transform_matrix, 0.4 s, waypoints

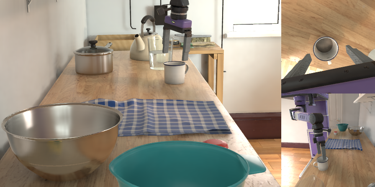R 895 433 118, 12 8 -99, 80 58 14, 108. Camera -946 603 424, 97 -2 -25, -2 -100 -2
matrix: -0.585 0.803 0.117 0.895 0.811 0.579 0.080 0.433 -0.003 0.141 -0.990 0.118; gripper: 0.108

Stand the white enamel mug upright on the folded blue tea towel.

matrix: -0.874 0.449 0.185 0.894 0.455 0.891 -0.014 0.436 -0.171 0.072 -0.983 0.102; gripper: 0.109
